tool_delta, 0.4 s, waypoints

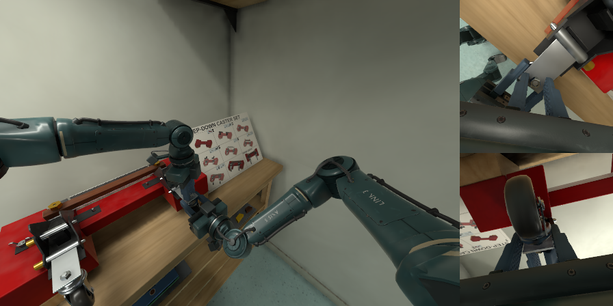R -130 395 356, -72 1 69, -69 0 -72, 43. L -132 367 359, 0 100 0, 24 0 97, 24. Base. Head -15 31. Camera 521, 0 52 86, 100 0 0

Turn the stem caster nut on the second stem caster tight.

R499500500500500500461 L500499500500500511476
